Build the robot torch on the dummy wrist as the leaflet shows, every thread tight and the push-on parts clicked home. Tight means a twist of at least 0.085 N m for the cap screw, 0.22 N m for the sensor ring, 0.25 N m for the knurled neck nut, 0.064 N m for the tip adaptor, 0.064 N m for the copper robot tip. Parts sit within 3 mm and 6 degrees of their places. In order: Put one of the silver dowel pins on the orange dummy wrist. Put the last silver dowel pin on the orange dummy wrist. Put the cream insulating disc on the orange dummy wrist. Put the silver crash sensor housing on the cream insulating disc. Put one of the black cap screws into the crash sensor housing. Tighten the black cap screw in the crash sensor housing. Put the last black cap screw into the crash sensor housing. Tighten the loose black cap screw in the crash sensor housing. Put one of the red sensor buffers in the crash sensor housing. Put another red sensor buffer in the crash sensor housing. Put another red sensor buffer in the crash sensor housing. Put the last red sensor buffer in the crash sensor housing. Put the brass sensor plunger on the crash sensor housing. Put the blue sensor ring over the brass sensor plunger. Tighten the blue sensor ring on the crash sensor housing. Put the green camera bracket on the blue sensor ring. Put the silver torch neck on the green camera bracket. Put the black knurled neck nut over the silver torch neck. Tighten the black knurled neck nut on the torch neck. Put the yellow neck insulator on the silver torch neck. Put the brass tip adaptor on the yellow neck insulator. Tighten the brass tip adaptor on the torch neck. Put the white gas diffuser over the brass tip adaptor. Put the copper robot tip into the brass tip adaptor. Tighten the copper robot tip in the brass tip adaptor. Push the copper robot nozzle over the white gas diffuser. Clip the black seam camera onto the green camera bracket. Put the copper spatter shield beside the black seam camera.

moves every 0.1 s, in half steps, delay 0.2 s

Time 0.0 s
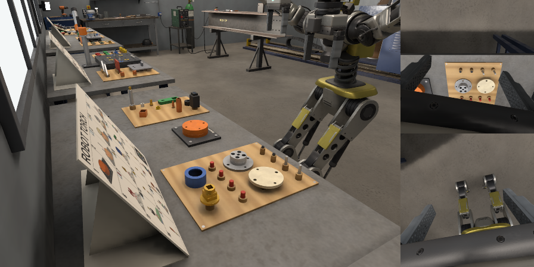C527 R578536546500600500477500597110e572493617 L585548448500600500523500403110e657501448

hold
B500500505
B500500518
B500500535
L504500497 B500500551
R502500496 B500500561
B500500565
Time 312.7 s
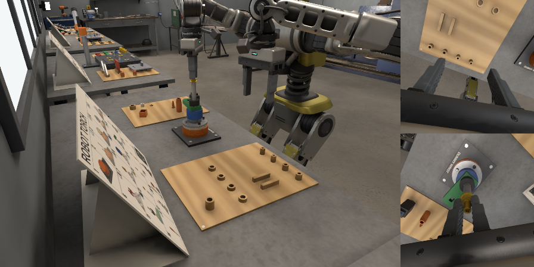C527 R493564479500600500455500410014e487500550 L537563420500600500441500581070e603525396

R500500500500526500500
hold
hold
R500500500500500500510
hold
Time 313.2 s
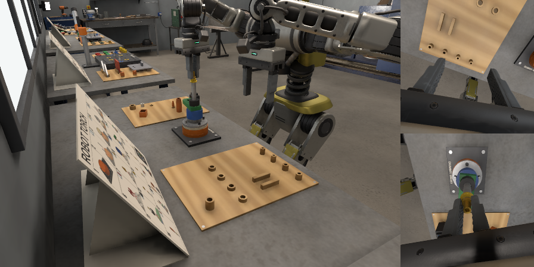C527 R493564479500600500423500437014e488498550 L537563420500600500441500581070e603525396

hold
hold
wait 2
R500478500
R500454500
R500426500
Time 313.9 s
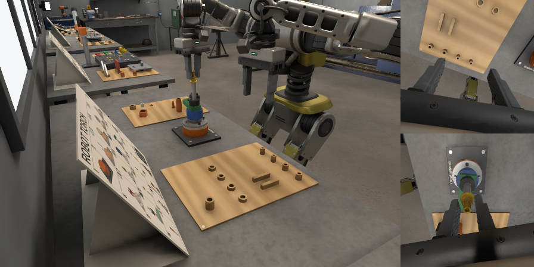C527 R493562479500600500423500437024e489498550 L537563420500600500441500581070e603525396

R493414508500498500510
R467446539500488500500e503482540
R439490574500478500500
R425518591500472500500
R424528593501470498500
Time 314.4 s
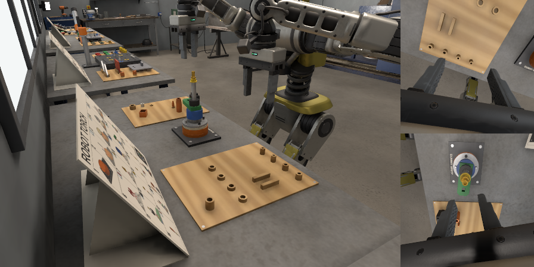C527 R486548487500600500428499430034e489493560 L537563420500600500441500581070e603526396

R425530594502472501500
R425530594502472501500
R424530593500470500500
R425530591500470500500
R425530591502472501500e503528561
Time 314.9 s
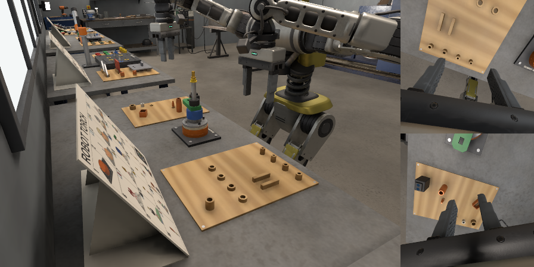C527 R465555513500600499450500413034e484503582 L537563420500600500441500581070e603526396

R425528591502472501500e507524554
R424528593500472500500
R424530593500470500500
R425532591502470501500
R429540587502470501500
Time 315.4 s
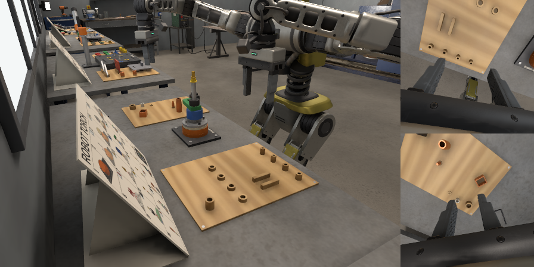C527 R444564538501600499476500403034e486511597 L537563420500600500441500581070e603525396

R443566569500478500500
R460592548499486502500
R477610526501492503500e495536504
R492618507e493536496
R499610497e491536491
